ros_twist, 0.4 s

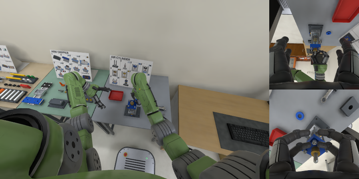R 494 44 151, 0 0 -100, -77 -64 -1, 15, tips 18 -15 130, 18 15 130, -18 15 131, -18 -16 130. L 449 281 201, 0 -65 -76, 100 0 0, 126, tips 18 74 147, 18 -74 147, -18 -74 147, -18 74 147. Base. Camera 106 13 838, 58 8 -81, 14 -99 0

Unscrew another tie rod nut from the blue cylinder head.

right_twist: {linear: {x: -0.013, y: -0.008, z: 0.000}, angular: {x: 0.00, y: 0.00, z: -0.89}}
right_gripper: {position: 0.015}
right_thumb: {thumb_x: 0.000, thumb_y: 0.000, thumb_z: 0.000}
right_index: {index_x: 0.000, index_y: 0.000, index_z: 0.000}
right_middle: {middle_x: 0.000, middle_y: 0.000, middle_z: 0.000}
right_ring: {ring_x: 0.000, ring_y: 0.000, ring_z: 0.000}
left_twist: {linear: {x: 0.000, y: 0.000, z: 0.000}, angular: {x: 0.00, y: 0.00, z: 0.00}}
left_gripper: {position: 0.126}
left_thumb: {thumb_x: 0.000, thumb_y: 0.000, thumb_z: 0.000}
left_index: {index_x: 0.000, index_y: 0.000, index_z: 0.000}
left_middle: {middle_x: 0.000, middle_y: 0.000, middle_z: 0.000}
left_ring: {ring_x: 0.000, ring_y: 0.000, ring_z: 0.000}
cmd_vel: {linear: {x: 0.000, y: 0.000}, angular: {z: 0.000}}
